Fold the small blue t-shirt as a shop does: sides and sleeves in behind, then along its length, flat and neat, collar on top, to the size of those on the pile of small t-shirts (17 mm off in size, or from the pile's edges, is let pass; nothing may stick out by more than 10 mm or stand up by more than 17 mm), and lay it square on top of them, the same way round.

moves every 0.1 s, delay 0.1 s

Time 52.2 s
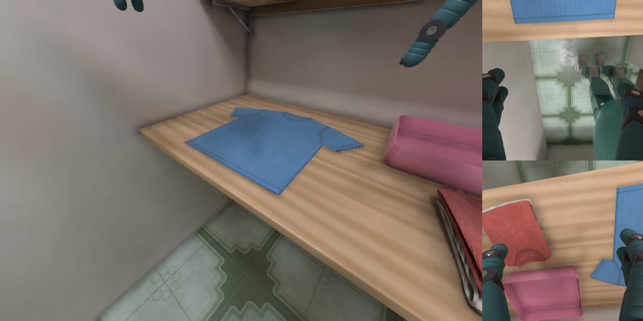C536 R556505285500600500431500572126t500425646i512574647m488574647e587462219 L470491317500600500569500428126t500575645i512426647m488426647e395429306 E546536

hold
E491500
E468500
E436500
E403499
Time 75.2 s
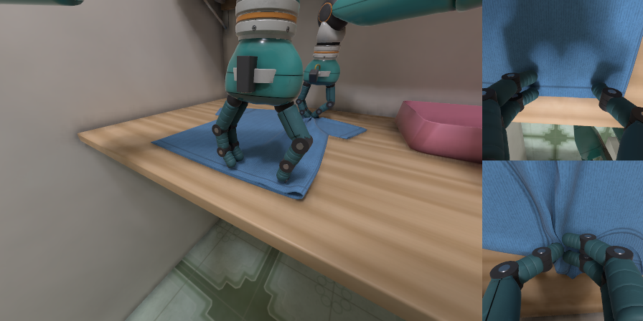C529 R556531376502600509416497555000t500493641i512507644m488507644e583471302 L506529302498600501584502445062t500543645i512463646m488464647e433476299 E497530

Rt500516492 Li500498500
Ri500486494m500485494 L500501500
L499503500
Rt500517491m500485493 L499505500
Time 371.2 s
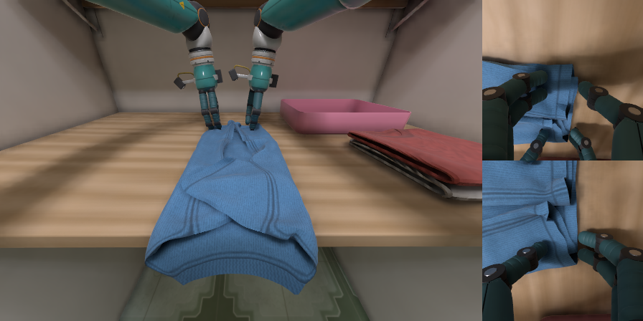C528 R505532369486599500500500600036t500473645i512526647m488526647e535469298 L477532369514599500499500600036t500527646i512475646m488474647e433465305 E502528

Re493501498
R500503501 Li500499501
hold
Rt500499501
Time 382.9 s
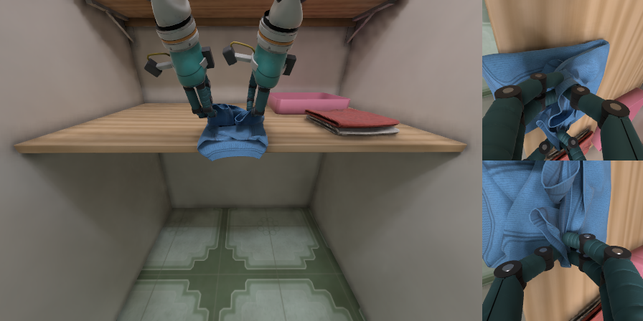C527 R508522354485581557500443582000t500494643i512507645m488508645e588465299 L480522354513581557498443582000t500505644i512493645m488491646e404453298 E502528

R501506490508499499500e504503498 L501506490507501500500e498504500
R501506491507500500500 L501507491506500500500e501505501
R499505492506500500500 L501507492506500500500e500507501
R500507492505500500500 L500507492506500500500
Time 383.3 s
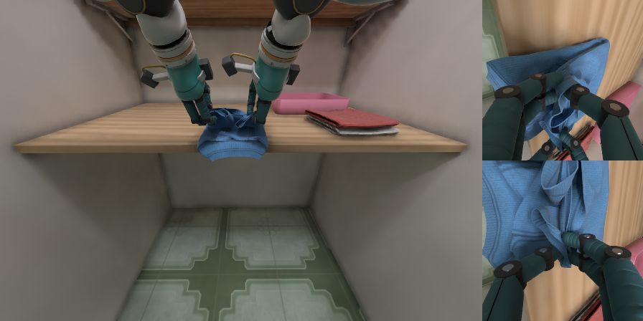C527 R508524350485574565499434575000t500494643i512508645m488508645e589468299 L480525350513575565498435576000t500505644i512493645m488491646e404456298 E502528

R500506493505500500500 L499505493506500500500
R500507493505500500500 L499506493505500500500
R499507494505500500500 L500506494504500500500
R499506495504500500500 L499505495504500500500
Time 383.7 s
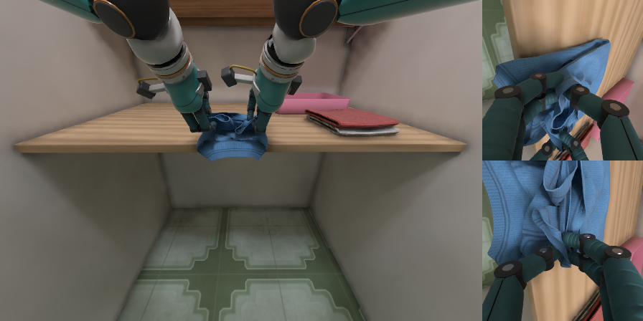C527 R508526347484569571499428570000t500494643i512508645m488508645e590471299 L480526347513569571498429570000t500505644i512493645m488491646e403459298 E502528

R499504496503500500500 L499504496504500500500
L499502498
R500501499
hold
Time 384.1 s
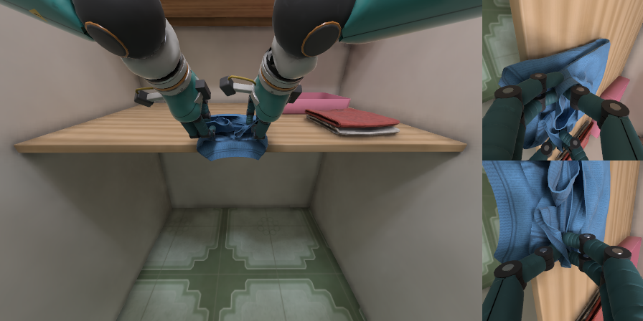C527 R508528346484566573499426567000t500494643i512508645m488508645e589473299 L480528346513566574498426567000t500505644i512493645m488491646e403461298 E502528

hold
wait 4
R501500498 L500501498
R502501496 L499501497
R503501495 L499501495
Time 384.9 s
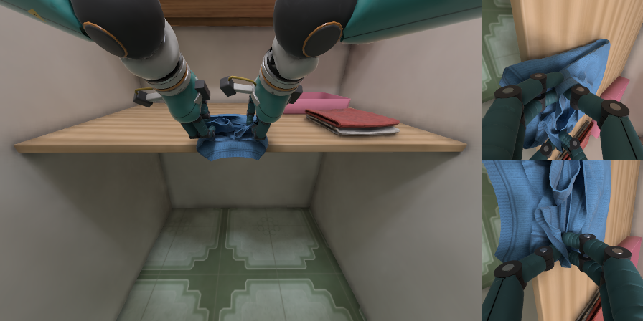C527 R508528345484566573499426567000t500494643i512508645m488508645e590473298 L480528345513566574498426567000t500505644i512493645m488491646e403461298 E502528

R503501495 L499501494499500500500
R503501494 L499501493
R502502493 L499501493
R502501493499500500500 L499501493
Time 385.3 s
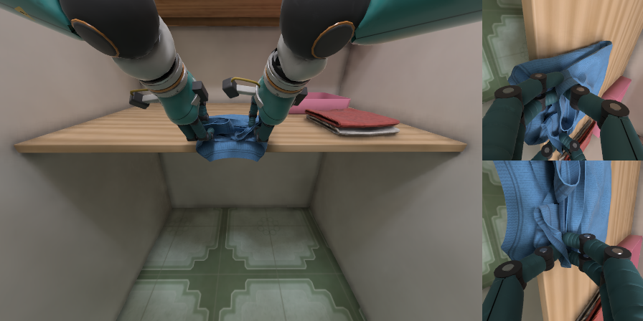C527 R509528343484566573499426567000t500494643i512508645m488508645e591473298 L479529342513567573498426568000t500505644i512493645m488491646e402461298 E502528

R502501493 L499501494e501498500
R502501494 L499502494499500501500
R502501495 L500501494
R502501496 L500501494
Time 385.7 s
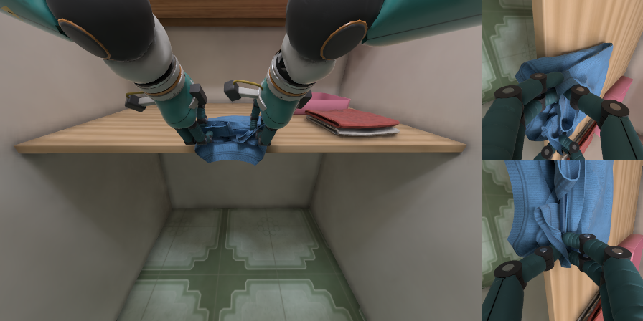C527 R510529339484567573499426568000t500494643i512508645m488508645e592474297 L479530339513568572499427568000t500505644i512493645m488491646e402461298 E502528

R502500497 L499501496
L499501498
hold
R500501500499500500500
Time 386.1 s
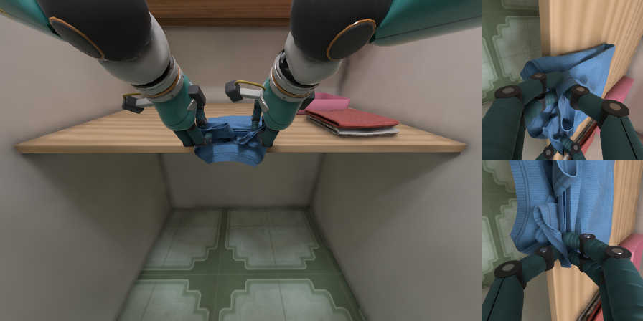C527 R510529339484567573499426568000t500494643i512508645m488508645e592474297 L479530338513568572499427568000t500505644i512493645m488491646e402462298 E502528

hold
hold
hold
R500496501e500494501 L499497500
R500493501 L499494500
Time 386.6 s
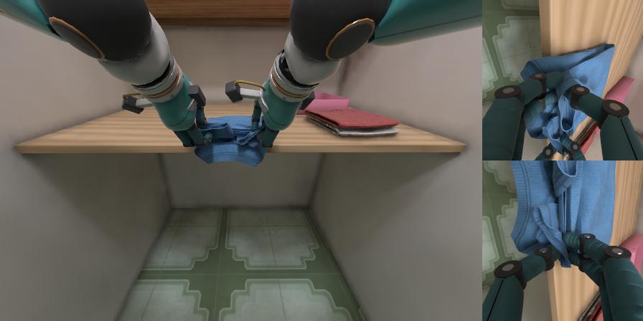C527 R510530339484568572499427568000t500494643i512508645m488508645e592474297 L479530338513568572499427568000t500505644i512493645m488491646e402462298 E502528

R500492501 L499491501
R500491501 L499489502
R500489502 L499487502
R500487502 L499487502
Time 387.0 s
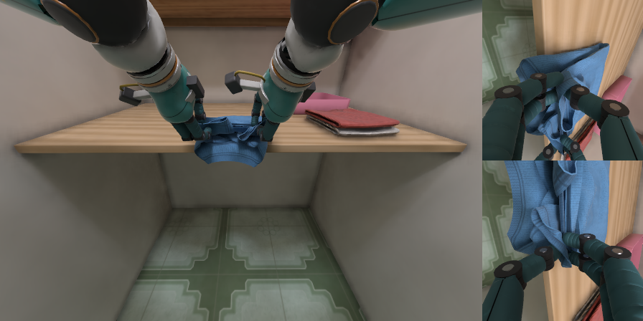C527 R510526339484568572499427568000t500494643i512508645m488508645e592471297 L478526339513568572499427568000t500505644i512493645m488491646e401459297 E502528

R500486501 L499486502
R500487500 L500486502e498488498
R501487500 L500487501e499488498
R501486501 L501487500e500490499
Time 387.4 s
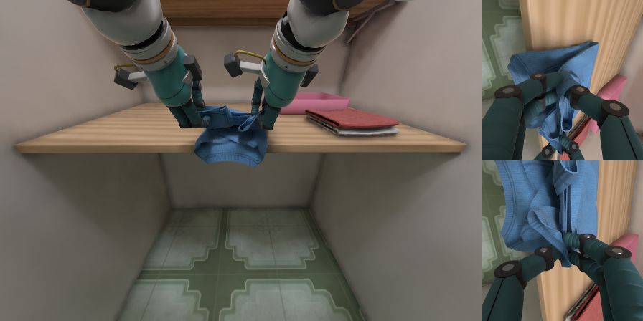C527 R510521340484568572499427568000t500494643i512508645m488508645e593468297 L478520339513568572499427568000t500505644i512493645m488491646e400455296 E502528

R500487501e501490500 L500487500e499491499
R500489500e500490500 L499489500
R500487501 L500488501
R501494500 L500494501
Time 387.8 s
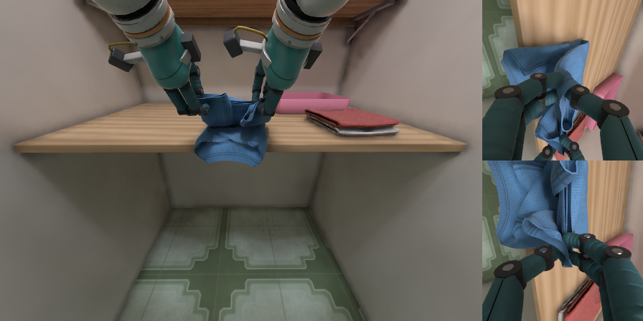C527 R510514340484567572499427568000t500494643i512508645m488508645e593463297 L478514340513568573499427568000t500505644i512493645m488491646e400451295 E502528

hold
hold
R500499500
hold
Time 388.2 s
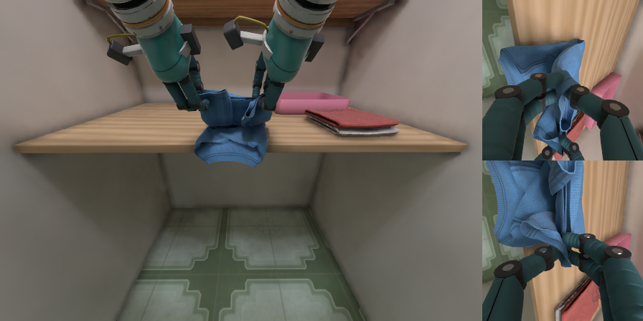C527 R510513340484568572499427568000t500494643i512508645m488508645e593463297 L478513340513568572499427568000t500505644i512493645m488491646e400450295 E502528

hold
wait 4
R500501498 L499501499
R500501497 L499503498
R500501496 L499506497
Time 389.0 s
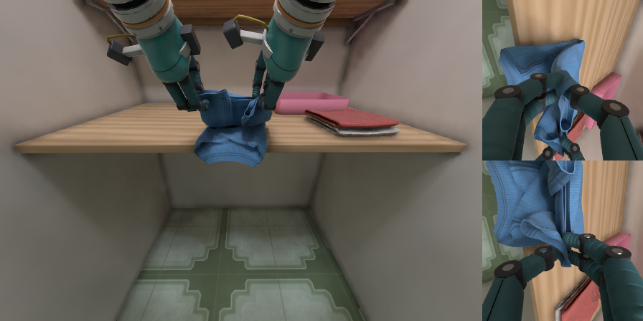C527 R510513340484568572499427568000t500494643i512508645m488508645e593463297 L478513340513568572499427568000t500505644i512493645m488491646e400450295 E502528

R499502495 L500507497
R499505494 L499508497
R499509494 L499509497
R500514494 L499510496
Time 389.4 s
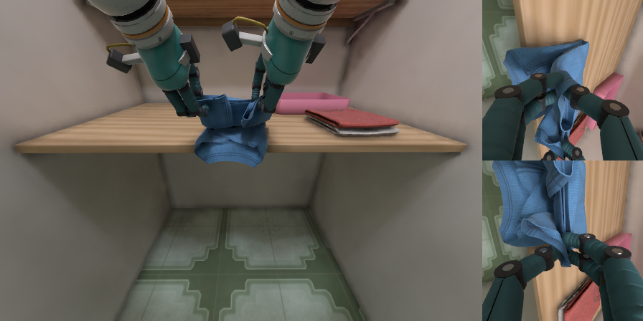C527 R510514338484567572499427568000t500494643i512508645m488508645e593464297 L478516338513568572499427568000t500505644i512493645m488491646e400452295 E502528

R501516495 L499511496
R501516495 L499511497
R500516496e497507501 L499512497
R500514496 L500512497e502505502
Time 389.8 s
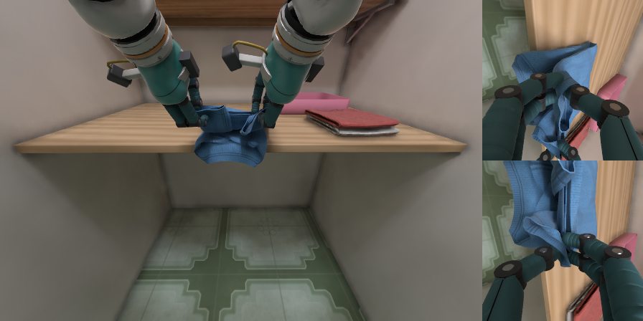C527 R510520335484568572499427568000t500494643i512508645m488508645e593468297 L478520337513568572499427568000t500505644i512493645m488491646e400456296 E502528

R500513496 L499512497
R500512497 L499511498
R501512498 L499512498
R501509499 L499509499
